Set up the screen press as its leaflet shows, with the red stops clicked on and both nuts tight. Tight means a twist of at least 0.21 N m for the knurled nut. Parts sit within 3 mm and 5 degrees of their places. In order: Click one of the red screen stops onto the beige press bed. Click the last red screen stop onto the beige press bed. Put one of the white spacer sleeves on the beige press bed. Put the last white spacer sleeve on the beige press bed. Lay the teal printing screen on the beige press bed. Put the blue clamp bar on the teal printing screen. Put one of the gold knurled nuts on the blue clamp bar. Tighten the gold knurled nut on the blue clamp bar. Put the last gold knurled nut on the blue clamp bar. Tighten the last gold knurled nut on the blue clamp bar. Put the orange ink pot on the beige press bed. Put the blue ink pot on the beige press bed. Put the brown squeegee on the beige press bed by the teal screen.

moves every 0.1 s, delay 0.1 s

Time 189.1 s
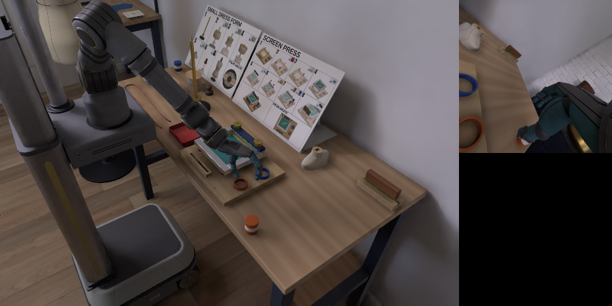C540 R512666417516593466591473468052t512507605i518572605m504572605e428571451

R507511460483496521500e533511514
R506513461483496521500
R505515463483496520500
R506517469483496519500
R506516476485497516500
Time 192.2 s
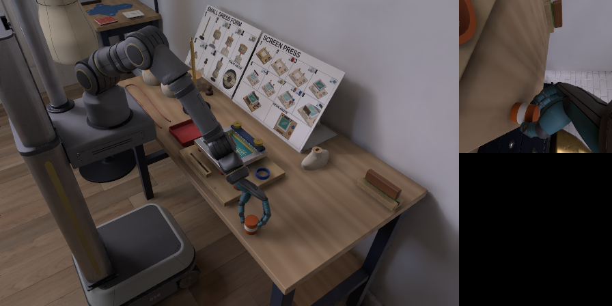C540 R515683398487578439598500478031t513517604i518560605m503560605e449587456

Ri500491498m500495498
R499500501
hold
Rt500513498m500496499
hold
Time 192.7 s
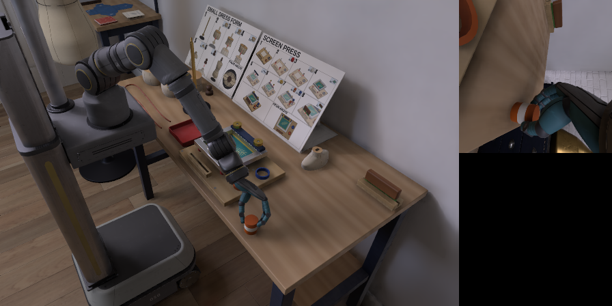C540 R514683398487578439598500478031t513517604i518560605m503560605e449586456

hold
R500488506e495491503
R500476513t501511498i499492499
R497468529t501510498m501497499
R494469544500499500500i499493499
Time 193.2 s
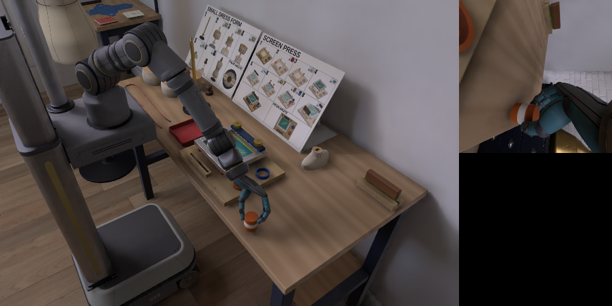C540 R514677402487578439598500479031t513516605i518560606m503560605e447582458

R491474556t500509498
R489479563m500497499
R488485566i500494499e487475527
R489491566500499500500t501509499
R490502559
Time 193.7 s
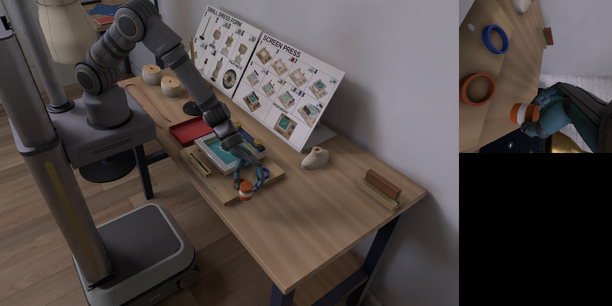C540 R510671425488579439598499480031t512516604i518560606m504560605e442571468

R492511549
R494512532t501508499
R497509518
hold
hold
